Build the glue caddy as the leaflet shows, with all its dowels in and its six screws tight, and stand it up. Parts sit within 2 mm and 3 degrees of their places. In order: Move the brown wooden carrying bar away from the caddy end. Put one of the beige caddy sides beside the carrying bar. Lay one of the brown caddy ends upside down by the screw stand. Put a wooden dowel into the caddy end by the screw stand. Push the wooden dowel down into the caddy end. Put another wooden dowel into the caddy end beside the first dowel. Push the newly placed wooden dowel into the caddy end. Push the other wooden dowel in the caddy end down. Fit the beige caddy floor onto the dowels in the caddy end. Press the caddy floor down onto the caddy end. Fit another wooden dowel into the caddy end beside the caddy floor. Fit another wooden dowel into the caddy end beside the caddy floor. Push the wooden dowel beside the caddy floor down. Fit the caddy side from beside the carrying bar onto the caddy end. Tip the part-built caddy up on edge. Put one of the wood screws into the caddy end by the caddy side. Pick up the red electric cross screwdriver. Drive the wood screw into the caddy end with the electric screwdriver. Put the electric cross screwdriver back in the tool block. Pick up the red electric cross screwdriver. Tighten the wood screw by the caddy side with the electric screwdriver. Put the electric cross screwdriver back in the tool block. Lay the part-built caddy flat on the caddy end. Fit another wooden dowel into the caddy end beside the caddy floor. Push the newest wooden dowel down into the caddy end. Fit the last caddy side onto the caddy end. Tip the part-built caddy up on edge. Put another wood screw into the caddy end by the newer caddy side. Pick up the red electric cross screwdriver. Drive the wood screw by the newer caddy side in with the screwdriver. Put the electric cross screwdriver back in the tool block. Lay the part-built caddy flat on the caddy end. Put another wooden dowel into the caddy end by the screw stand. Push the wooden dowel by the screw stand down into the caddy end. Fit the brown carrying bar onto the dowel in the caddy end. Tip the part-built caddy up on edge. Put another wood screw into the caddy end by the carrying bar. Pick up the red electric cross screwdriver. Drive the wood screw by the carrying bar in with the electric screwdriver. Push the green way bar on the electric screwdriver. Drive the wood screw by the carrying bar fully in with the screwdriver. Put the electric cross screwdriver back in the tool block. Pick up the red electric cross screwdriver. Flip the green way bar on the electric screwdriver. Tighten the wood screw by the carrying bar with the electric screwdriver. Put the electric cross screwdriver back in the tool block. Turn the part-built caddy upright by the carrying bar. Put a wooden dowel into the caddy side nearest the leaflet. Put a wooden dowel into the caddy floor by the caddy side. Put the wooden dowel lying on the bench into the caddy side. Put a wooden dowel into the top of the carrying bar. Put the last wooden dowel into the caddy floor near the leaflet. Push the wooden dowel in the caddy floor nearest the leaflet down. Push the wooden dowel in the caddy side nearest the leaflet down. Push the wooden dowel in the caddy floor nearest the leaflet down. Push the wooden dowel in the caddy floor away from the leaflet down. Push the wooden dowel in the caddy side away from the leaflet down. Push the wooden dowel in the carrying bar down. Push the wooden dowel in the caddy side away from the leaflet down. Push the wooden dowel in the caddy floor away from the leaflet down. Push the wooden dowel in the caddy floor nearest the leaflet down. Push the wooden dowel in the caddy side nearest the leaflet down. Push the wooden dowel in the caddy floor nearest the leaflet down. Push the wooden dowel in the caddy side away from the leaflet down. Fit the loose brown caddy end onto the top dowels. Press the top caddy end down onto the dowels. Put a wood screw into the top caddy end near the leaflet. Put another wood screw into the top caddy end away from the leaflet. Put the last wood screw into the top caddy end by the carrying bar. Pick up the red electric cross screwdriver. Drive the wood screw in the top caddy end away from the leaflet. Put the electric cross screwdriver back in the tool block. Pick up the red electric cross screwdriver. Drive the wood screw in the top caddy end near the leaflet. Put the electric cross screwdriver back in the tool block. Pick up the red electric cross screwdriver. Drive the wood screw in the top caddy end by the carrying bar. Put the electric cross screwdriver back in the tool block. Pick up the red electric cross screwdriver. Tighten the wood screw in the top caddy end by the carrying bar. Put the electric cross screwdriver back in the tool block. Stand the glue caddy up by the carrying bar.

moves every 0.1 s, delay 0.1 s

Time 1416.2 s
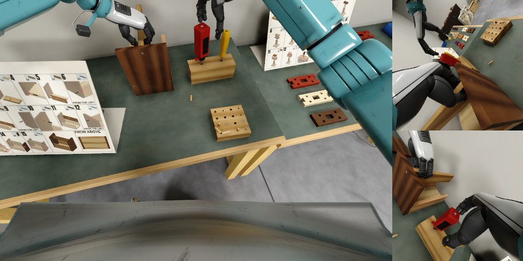C562 R513579379497599511446489583072t515503624i521590625m504591626e571556304 L457592377499597524402504478011t514467624i520441624m504440623e405539299 E500562

R516502468506488495500 L504499483
R517502469506488495500 L504499483
R516502470506488495500 L504499482498500500500
R515505470507487495500 L503499482e490493494
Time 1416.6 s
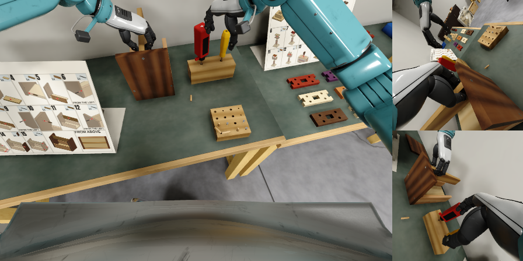C562 R521579364503597522429486569072t515503624i521590625m504591626e589563296 L458591370499598522403504478011t514467624i520442624m504440623e399538295 E500562

R512511470507487495500 L503498483
R511515470507487495500 L503498483498501501500t508459477m500513494
R511518470507487495500 L504498483
R510519471507487495500 L504498483
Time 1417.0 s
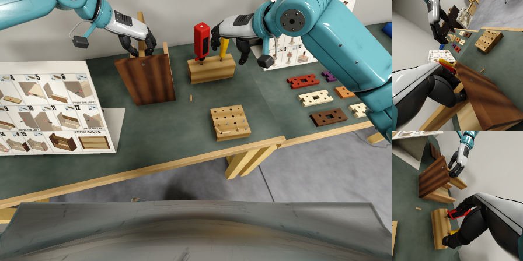C562 R525584353504594533418485555072t515503624i521590625m504591626e598566290 L459591364498598521402502479011t514467624i520442624m504440623e396536294 E500562

R509520472507487495500 L504498483499500500500
R507520473507487495500 L504499483498500500500
R507520473507487495500 L505499483
R508520473507487495500 L504499483
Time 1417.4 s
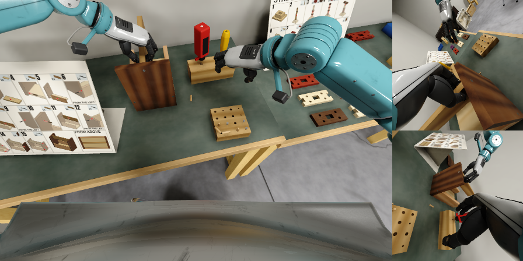C562 R529592342504590544408486536072t515503624i521590625m504591626e608570280 L461591357498598520402502479011t514467624i520442624m503440623e393535291 E500562

R509519473507487495500 L504499482498500501500
R510518472507487494500 L504499482
R510518472507487494500 L504499484e495494496
R509518472507487495500e519492477 L503498486
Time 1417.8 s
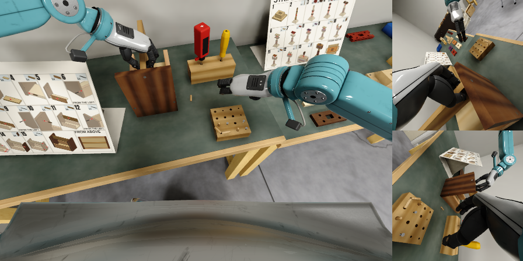C562 R533601329501583555401492514072t515503624i521590625m504591626e619570267 L462591350497598519402501478011t515467624i520442624m503440623e390534289 E500562

R508518473507488495500e517491478 L502498488498500500500
R507514477506490496500 L502498491
R505512481505492497500 L501498494
R504509487503494498500
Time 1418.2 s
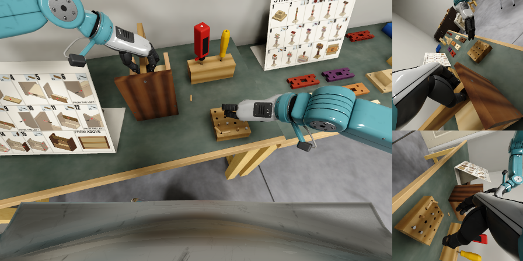C562 R536608320497578563400498498072t515503624i521590625m504591626e624566259 L463591347497598517402500478011t515467624i520442624m503441623e389532288 E500562

R503506492502496498500
R501503496501498499500
hold
hold
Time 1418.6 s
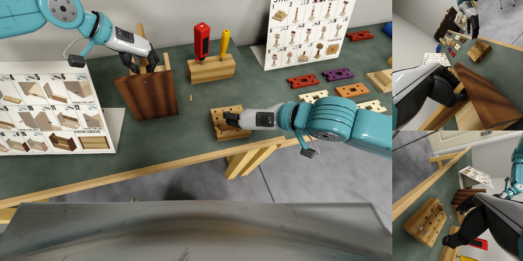C562 R536609318496577564400499494072t515503624i521590625m504591626e625566257 L463591347497598517402500478011t515467624i520442624m503441623e389532287 E500562

hold
R500500499 Lt508458477m502512495
hold
Re499496498 L501499498e502496500
R500500500e498493497 Lm500511495e503493500
R500501500e497491497 Le503492500
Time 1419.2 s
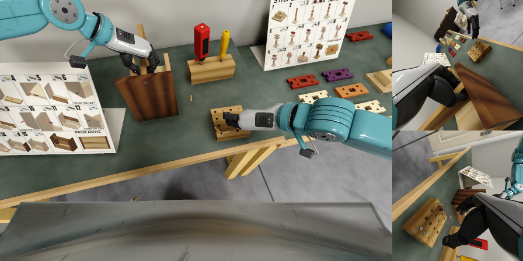C562 R536607316495577564400499493072t515503624i521590625m504591626e626563256 L463590345496598517403500478011t515467624i520442624m506440623e390529285 E500562

Re497491496 Le503492499
Re496489496 L500500499e504490499
Re496488496 Le505489500
Re495488496 Le505489500
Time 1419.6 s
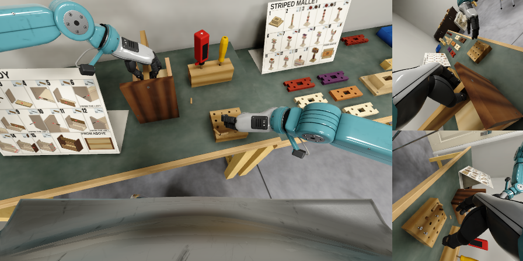C562 R537617321495577564400499493072t515503624i521590625m504591626e625568259 L463599349497598517403500478011t515467624i520442624m505440623e391535289 E500562

Re495488495 Le505489499
Re495487496 Le505489499
R500500499e495487497 L501499499e506490500
Re495487497 Lt507458476m499510496e505490500
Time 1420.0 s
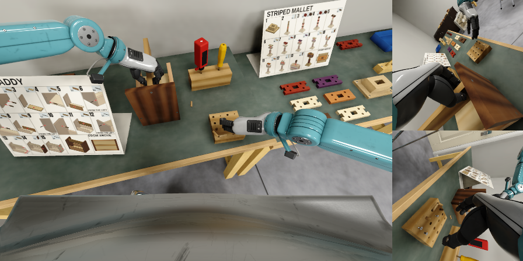C561 R535630326495576564400499493072t515503624i521590625m504591626e621576263 L461612354496598517403500477011t515467624i520442624m505440623e391544293 E500562

Re495489497 Le505491499
Re496490498 Le504492499
R501499499e496491498 Le504493500
Re497493499 L500498499e503494500
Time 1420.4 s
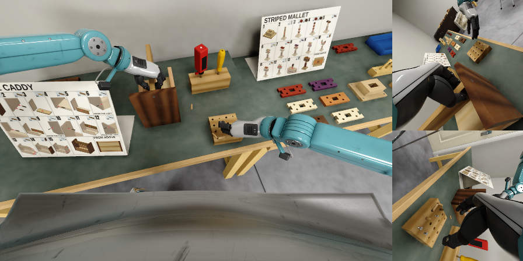C562 R536634327496577564400499494072t515503624i521590625m504591626e619574262 L462616356497598517402500478011t515467624i520442624m504440623e395544296 E500562

R500499500 Le502496500
R500499500
hold
hold
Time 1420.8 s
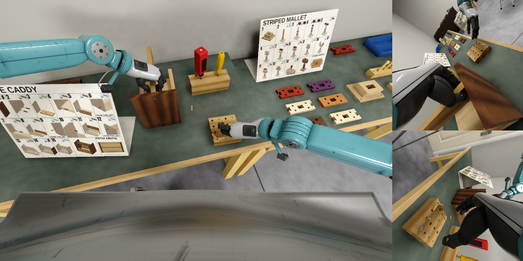C563 R536641322495577564400499494072t515503624i521590625m504591626e619580257 L463623351497598517402501478011t515467624i520442624m504440623e396550290 E500562

Lt504477491i500517493m501505498
Lt501500500i500501500m500501500
Lt500501500i500499500m500499500
Lt500501500i499499500m499498500
L500499500t500501500i499498500m500498500
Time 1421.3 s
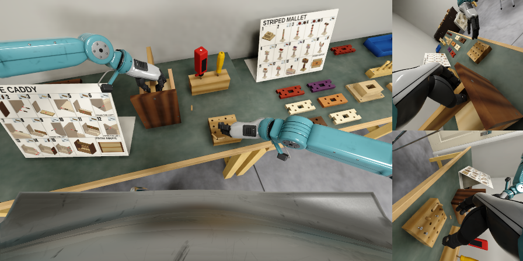C563 R536641322495577564400499494072t515503624i521590625m504591626e619580257 L463622351497599517402500478016t515470624i521439625m504439624e396549290 E500562

Lt500501500i500498500m500497500
Lt500506500i500493500m500495501
Lt500504500
Lt500502500i501497501
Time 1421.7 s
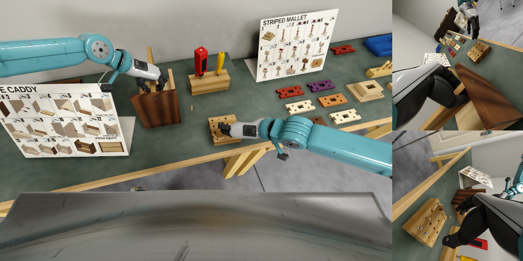C563 R536641322496577564400499494072t515503624i521590625m504591626e619580257 L463622351497599517402500478024t515474624i520435625m504435624e396549291 E500562

Lm500499501
Lt500505500i501495501m500494501
Li500494500
hold
hold
